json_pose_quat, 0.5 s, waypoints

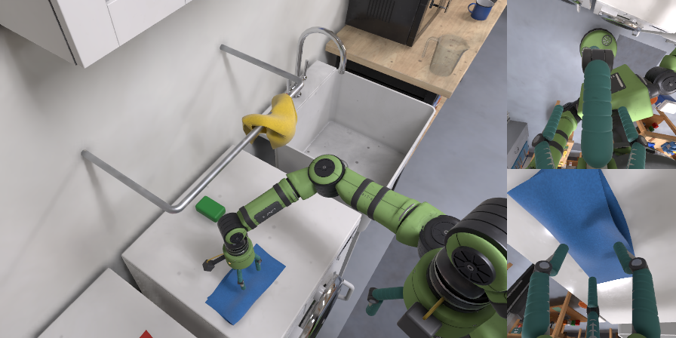R 467 -387 908, -11 12 -99, 68 -71 -17, 72. L 286 -15 1492, 0 0 -100, 0 -100 0, 102. Camera 521 117 2033, -10 -62 -78, -99 16 0
{"right": {"position": [0.467, -0.387, 0.908], "rotation": [0.078, -0.925, -0.370, 0.029], "gripper": 0.072}, "left": {"position": [0.286, -0.015, 1.492], "rotation": [0.002, 1.000, 0.001, 0.000], "gripper": 0.102}}

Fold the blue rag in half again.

{"right": {"position": [0.458, -0.375, 0.911], "rotation": [0.000, -0.924, -0.383, -0.005]}}
